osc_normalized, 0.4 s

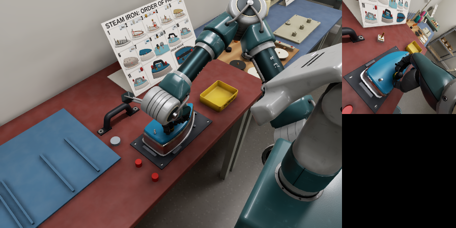R 407 -132 93, 1 0 -100, 21 -98 1, 29, tips 15 25 124, 24 68 126, 7 69 125, -10 41 64, -21 39 58. Base. Camera 113 308 707, 38 -57 -72, -83 -56 0

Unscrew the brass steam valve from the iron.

[-0.005, 0.007, -0.002, 0.005, 0.002, -0.439, 0.40, 0.000, 0.000, 0.000, 0.000, 0.000, 0.000, 0.000, 0.000, 0.000, 0.000, -0.006, 0.012, 0.000, 0.000, 0.007, 0.000, 0.000, 0.000]
